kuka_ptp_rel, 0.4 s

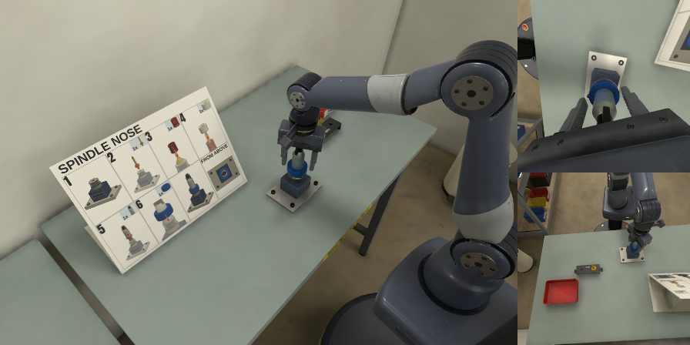R joints -12 30 81 0 69 -112, 508 99 118, 0 0 -100, 83 56 0, 65. Torso joints 455. Base. Camera 66 617 800, 52 -44 -73, -65 -76 0

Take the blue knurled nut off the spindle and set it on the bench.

PTP_REL {A1 0.00, A2 0.22, A3 0.08, A4 -0.07, A5 -0.18, A6 42.41}
